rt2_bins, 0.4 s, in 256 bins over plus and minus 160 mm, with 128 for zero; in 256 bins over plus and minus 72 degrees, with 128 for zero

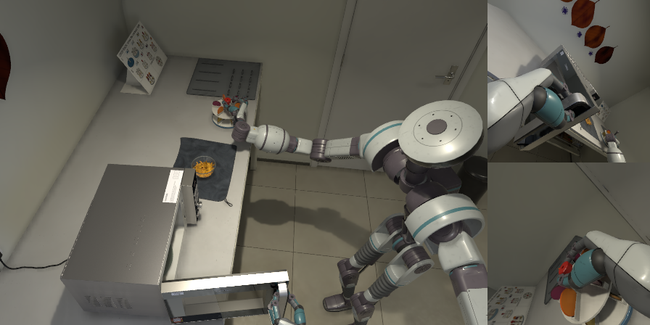R 593 -897 120, 54 -83 -12, -84 -54 0, 73, tips 32 37 155, 33 88 155, 6 172 141. L 607 264 223, -6 -99 -8, -100 6 1, 0, tips 21 -45 151, 34 -69 153, 8 -62 148. Base. Camera 858 754 1439, -15 -66 -73, -98 20 2

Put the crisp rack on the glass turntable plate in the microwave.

0 128 131 144 128 128 128 130 130 127 129 128 128 128 128 128 128 128 128 128 128 128 128 255 128 128 128 128 128 128 128 128 128 128 128 128
